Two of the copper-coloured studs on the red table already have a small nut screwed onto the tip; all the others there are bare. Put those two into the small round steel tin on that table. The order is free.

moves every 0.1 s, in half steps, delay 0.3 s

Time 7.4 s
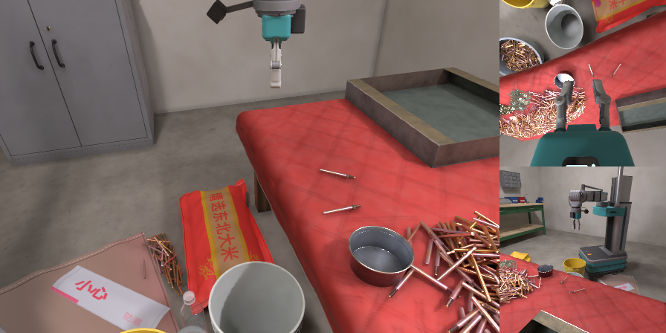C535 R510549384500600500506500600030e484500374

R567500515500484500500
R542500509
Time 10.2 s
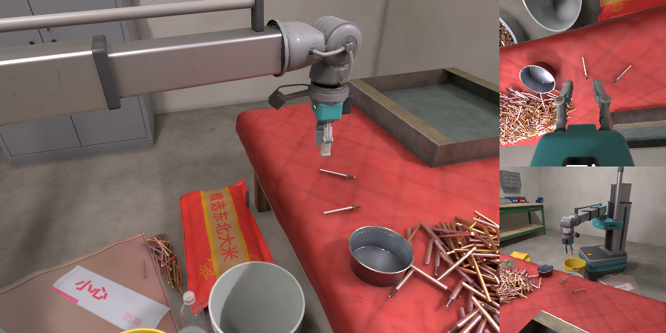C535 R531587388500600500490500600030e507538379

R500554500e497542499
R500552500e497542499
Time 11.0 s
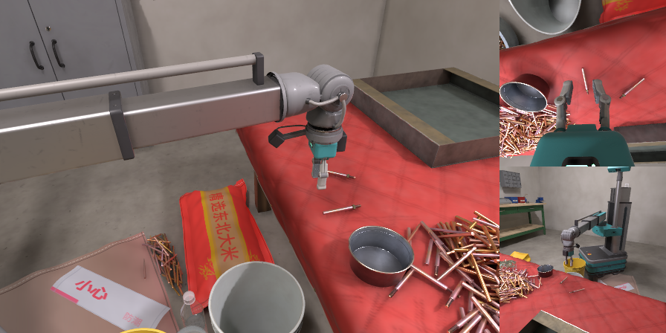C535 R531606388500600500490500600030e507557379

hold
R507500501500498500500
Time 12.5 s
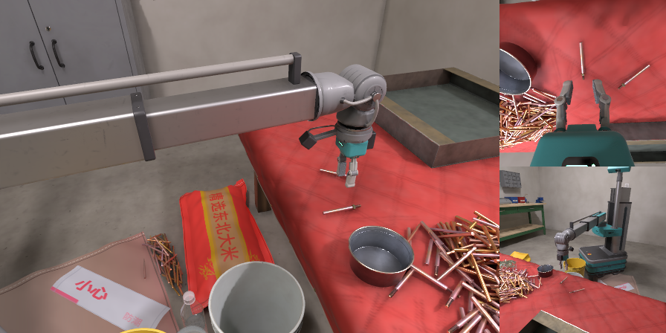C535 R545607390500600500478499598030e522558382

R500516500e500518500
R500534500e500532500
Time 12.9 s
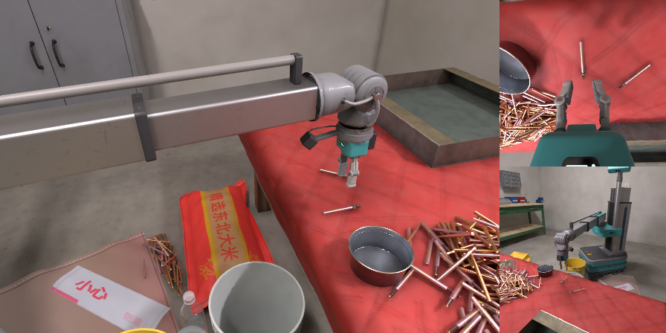C535 R546607391500600500478500597030e523558382

R500552500e500542500
R500548500e500542500
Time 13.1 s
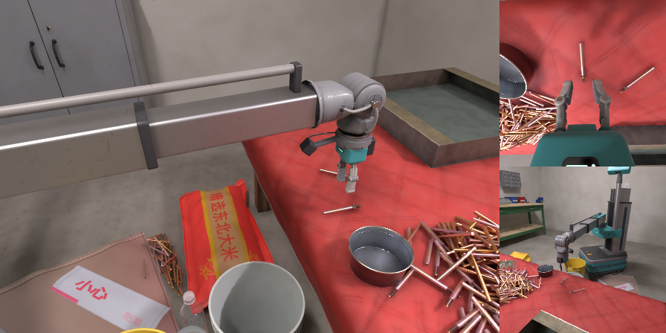C535 R546611391500600500478500597030e523562382

R500534500e500534500
hold
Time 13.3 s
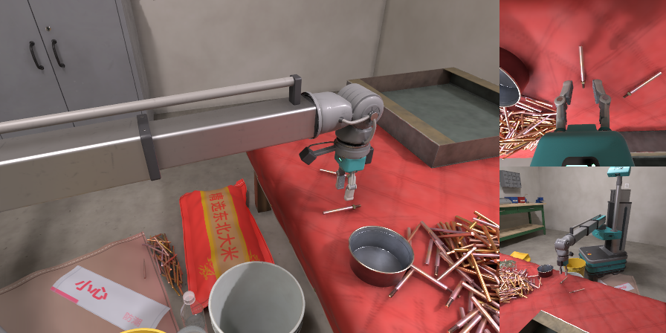C535 R546616391500600500478500598030e523567382

R500500500
hold
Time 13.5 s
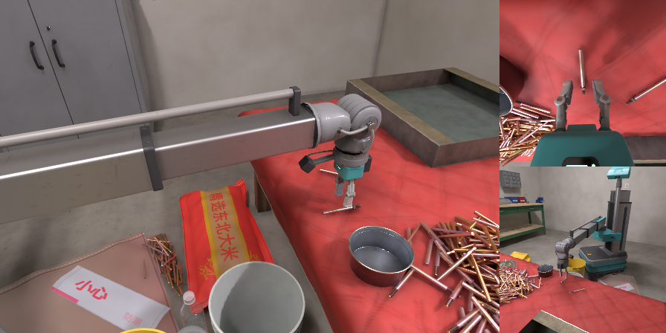C535 R546622391500600500478500598030e523572382

hold
hold
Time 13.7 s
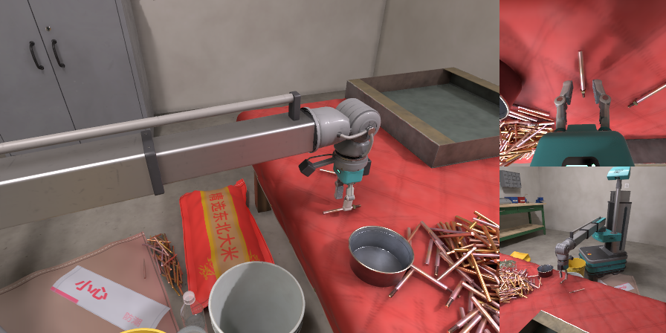C535 R546623391500600500478500598030e523574382

R500506500e500508500
R500518500e500520500
R500528500e500528500
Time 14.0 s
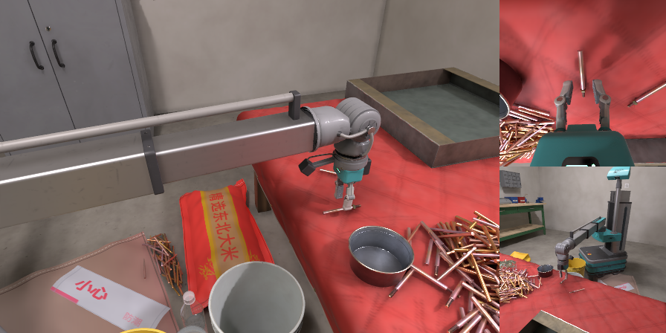C535 R546623391500600500478500598030e523574382

R500526500e500526500
hold
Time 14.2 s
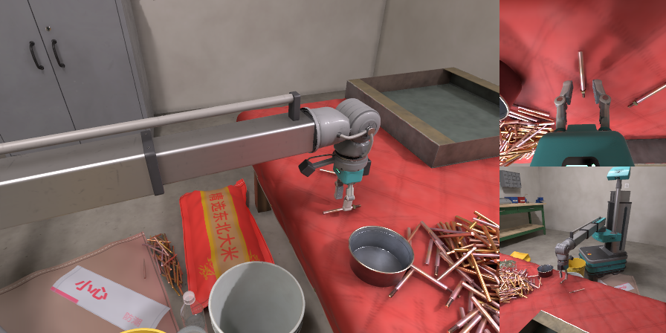C535 R546623391500600500478500598030e523574382

hold
R500498500
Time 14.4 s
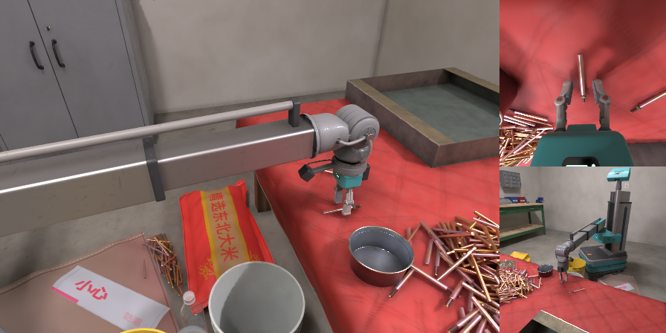C535 R546627391500600500478500598030e523577382

hold
hold
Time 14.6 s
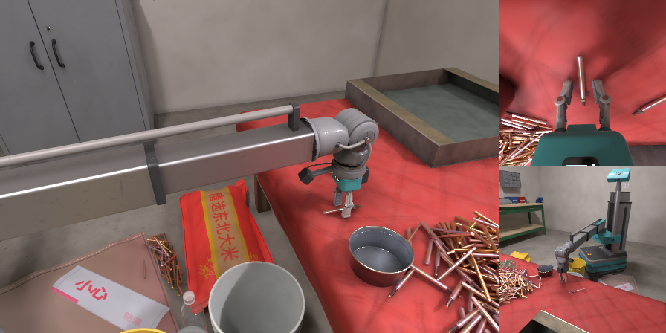C535 R546628391500600500478500598030e523579382

R500500500500500500470
hold
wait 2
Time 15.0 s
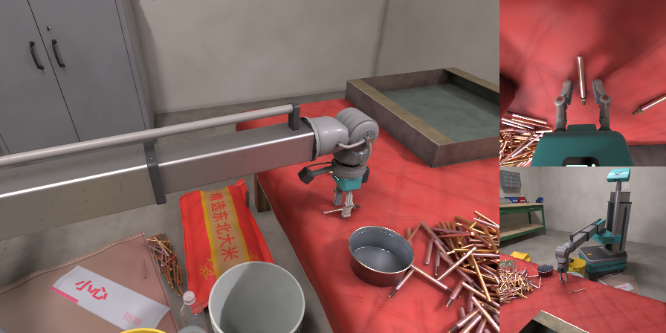C535 R546628391500600500478500598030e523579382

hold
hold
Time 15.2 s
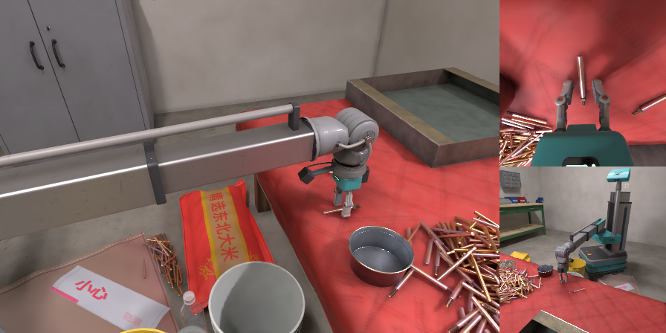C535 R546628391500600500478500598029e523579382

hold
hold
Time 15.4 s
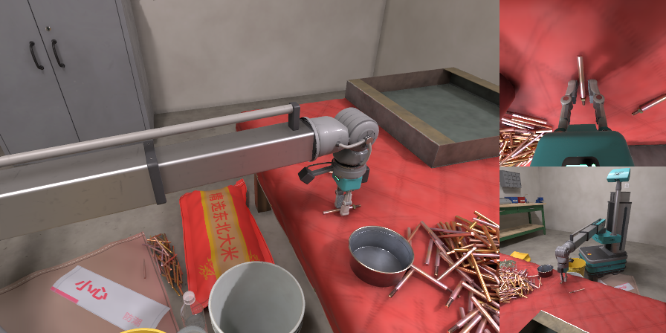C535 R546628391500600500478500598016e523579382

hold
hold
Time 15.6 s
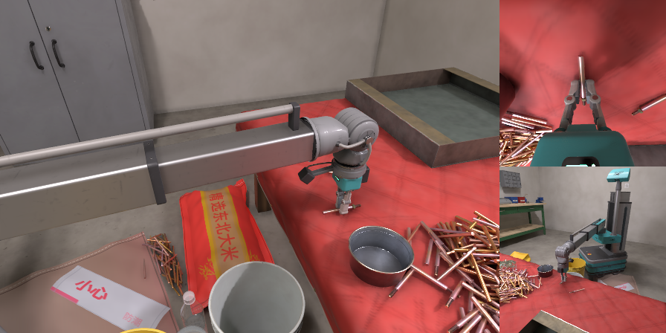C535 R546628391500600500478500598007e523579382

R500496500
R500484500e500484500
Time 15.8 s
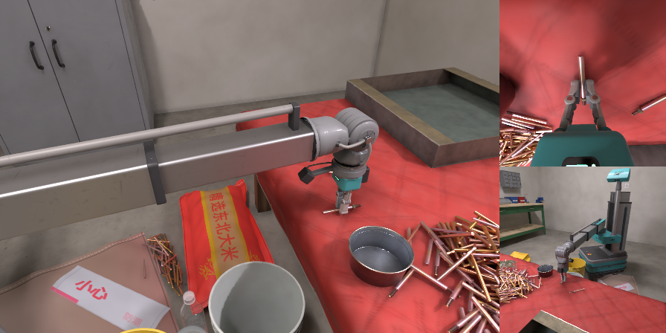C535 R546628391500600500478500598007e523579382

R500466500e500468500
R500452500e500458500
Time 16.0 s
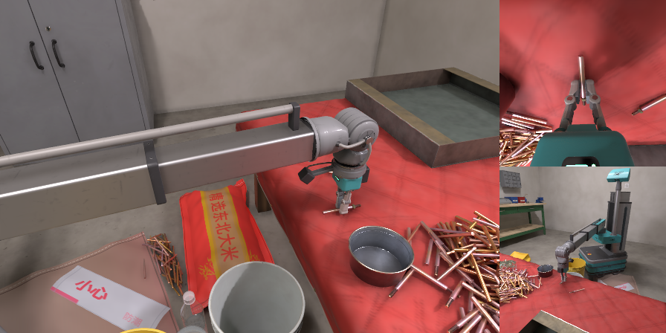C535 R546628391500600500478500598007e523579382

R500444500e500456500
R500442500e498456501
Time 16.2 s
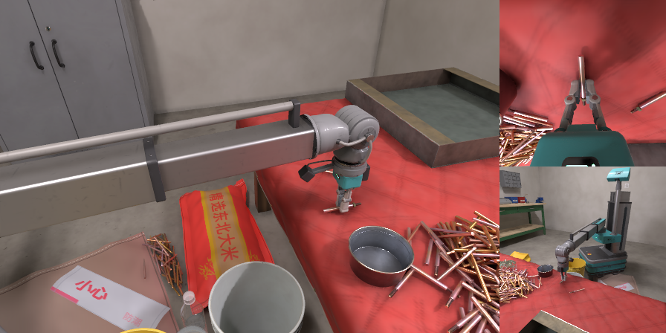C535 R546626391500600500478500598007e523578382

R500444500e498458501
R500446500e498458501
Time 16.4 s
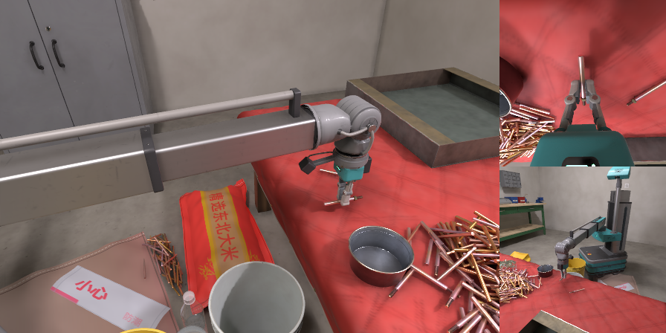C535 R546620391500600500478500598007e523573382

R500456500e498458501
R500474500e498476501
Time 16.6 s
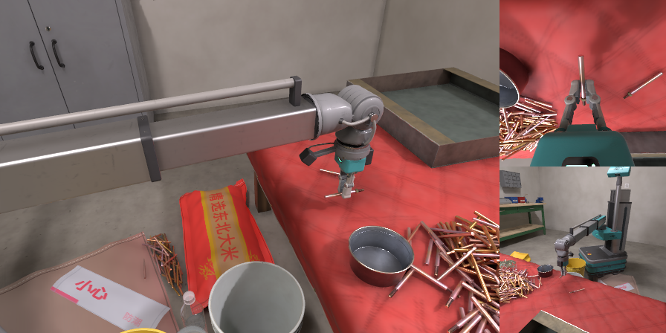C535 R546615391500600500478500598007e523568382

hold
hold
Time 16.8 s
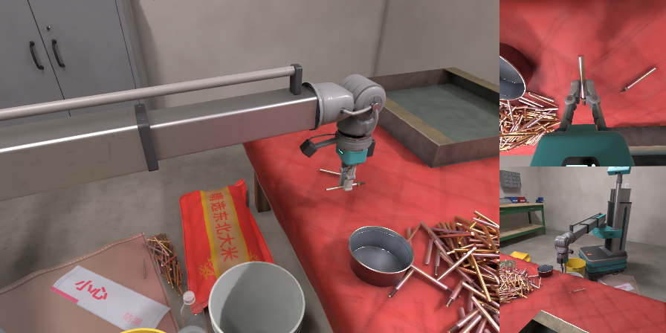C535 R546610391500600500478500598007e523563382

hold
hold
